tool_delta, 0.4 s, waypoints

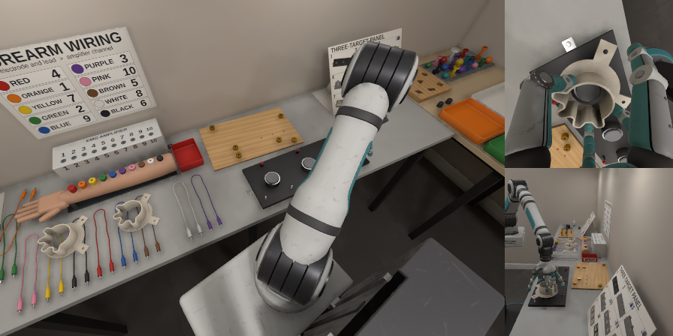R 374 733 664, -1 100 -1, -80 -2 -59, 73, tips 0 -44 146, 90 -29 145, 26 36 146, -26 37 146, -90 -29 145. Base. Head -37 54. Camera 816, 0 81 59, 100 0 0

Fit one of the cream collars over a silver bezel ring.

R500500502500500500486t500528489i500500499m484478491r515480492l499500499 B500500500 E501499
